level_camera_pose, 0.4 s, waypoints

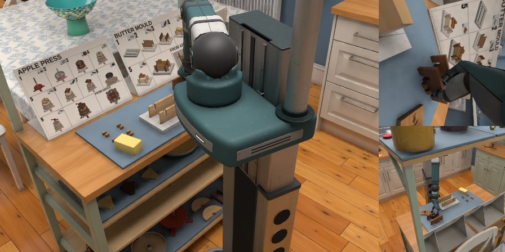R -23 909 1596, 42 81 40, -70 1 72, 9, tips 16 34 125, 21 60 125, 4 57 126. Base. Camera 961, -3 59 81, 100 4 0
R494727649542581540430501572009t500500500i500500500m500500500 B500500500

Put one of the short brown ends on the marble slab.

R494727649542581541430500572000t500504499i500494500m500497499
